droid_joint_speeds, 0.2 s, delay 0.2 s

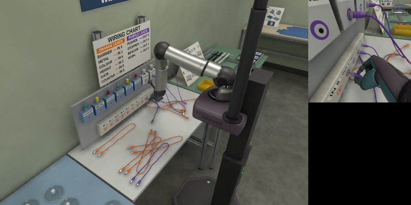R joints -11 76 -17 94 50 -25 62, 613 -103 81, 60 14 -79, 5 -99 -14, 2, tips 19 35 123, 16 58 124, 6 45 62, -10 43 55, -22 42 51. Torso joints 932. Base. Camera -253 1022 1055, 49 -66 -58, -80 -59 0

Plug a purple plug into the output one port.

[-0.03, 0.01, -0.05, -0.08, 0.10, 0.08, -0.08, 1.00, 0.002, 0.008, 0.000, 0.002, -0.011, 0.000, 0.000, 0.000, 0.000, 0.000, 0.000, 0.000, 0.000, 0.000, 0.000, 0.000, 0.000, 0.000, 0.00]
